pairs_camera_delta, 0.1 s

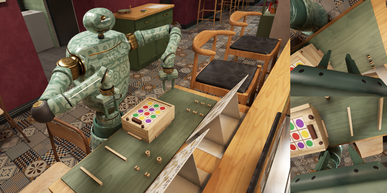R -169 82 1022, 8 84 54, -62 47 -63, 60. L 153 -56 1310, 7 84 55, 99 -12 6, 46. Base. Camera 813, -7 -83 -55

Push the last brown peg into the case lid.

R: position x=-6 y=+1 z=-6 rotation rx=+0.0 ry=-0.2 rz=+0.3 | L: position x=+0 y=+0 z=+0 | base forward=+0 left=+0 turn_left=+0.0
